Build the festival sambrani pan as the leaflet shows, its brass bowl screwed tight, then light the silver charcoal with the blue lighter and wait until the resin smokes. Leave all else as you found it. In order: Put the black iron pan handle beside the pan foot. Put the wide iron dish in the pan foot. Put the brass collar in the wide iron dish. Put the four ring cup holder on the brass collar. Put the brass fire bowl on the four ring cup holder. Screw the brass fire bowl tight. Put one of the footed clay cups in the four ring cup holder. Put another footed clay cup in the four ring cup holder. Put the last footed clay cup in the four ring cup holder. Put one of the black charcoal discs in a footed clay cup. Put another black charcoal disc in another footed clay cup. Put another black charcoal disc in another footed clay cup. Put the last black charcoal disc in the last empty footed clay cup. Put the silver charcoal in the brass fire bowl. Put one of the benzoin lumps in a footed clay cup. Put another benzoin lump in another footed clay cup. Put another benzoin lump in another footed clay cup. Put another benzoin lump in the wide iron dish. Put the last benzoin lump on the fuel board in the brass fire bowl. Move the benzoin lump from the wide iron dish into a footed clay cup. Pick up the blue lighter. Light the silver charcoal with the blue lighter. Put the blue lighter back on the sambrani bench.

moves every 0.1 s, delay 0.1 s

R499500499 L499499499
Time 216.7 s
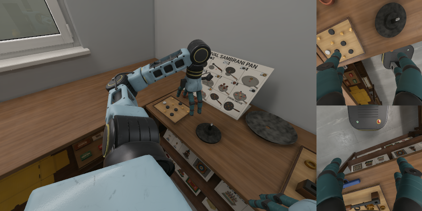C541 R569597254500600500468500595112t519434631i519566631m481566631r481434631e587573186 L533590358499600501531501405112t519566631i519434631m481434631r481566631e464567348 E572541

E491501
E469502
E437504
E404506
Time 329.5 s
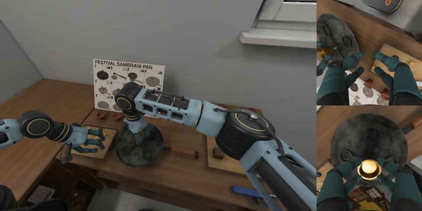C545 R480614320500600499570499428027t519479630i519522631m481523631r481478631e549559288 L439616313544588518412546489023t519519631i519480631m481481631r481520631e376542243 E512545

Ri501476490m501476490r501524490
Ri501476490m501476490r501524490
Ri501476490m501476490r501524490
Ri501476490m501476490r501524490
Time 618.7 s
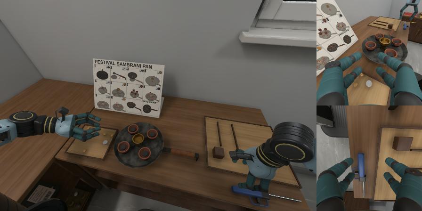C545 R576616285500600501517499598065t519459632i519541631m481541631r481459631e626562227 L435606328587542525527501404031t519524631i519477631m481476631r481523631e375550247 E512545

Re501513501 L500516499e500516500
Re501516502 L500519499e500520500
Re501519503 L501522499e500523500
Re500521504 L501524499e500526500
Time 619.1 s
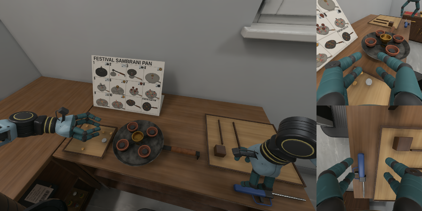C545 R573612286500600501517499599065t519459632i519541631m481541631r481459631e624564228 L433609329587542526528501404031t519524631i519477631m481476631r481523631e372553247 E512545

Re500522504 L500525499e500526500
Re500522505 L500525499e500526500
Re500521505 L500524499e500525500
Re500520505 L500522499e500524500
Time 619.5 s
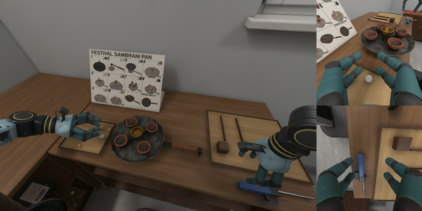C544 R576603289500600501517499599065t519459632i519541631m481541631r481459631e627561233 L436609331587542526528501404031t519524631i519477631m481476631r481523631e375553249 E512545

Re500517505 L500519499e500521500
R501501499e499514505 L500516499e499517501
Re500510503 L501512499e499512501
L501507499e500508501
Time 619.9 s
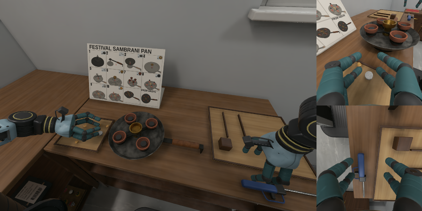C545 R574598281500600501516499599065t519459632i519541631m481541631r481459631e625560226 L433608322587542526528501404031t519524631i519477631m481476631r481523631e373553240 E512545

hold
L500501499
hold
hold
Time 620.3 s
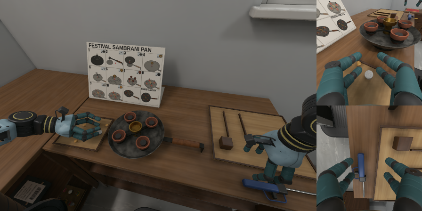C545 R575597286500600501517499599065t519459632i519541631m481541631r481459631e625561231 L434609328587542526528501404031t519524631i519477631m481476631r481523631e373554246 E512545

L500501500
L500503500
L500505500
L501507499
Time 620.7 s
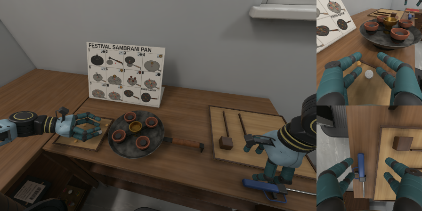C545 R575597286500600501517499599065t519459632i519541631m481541631r481459631e625561231 L434610328587542526528501404031t519524631i519477631m481476631r481523631e374554246 E512545

L501509499
L501509499
L500508500
L500506500
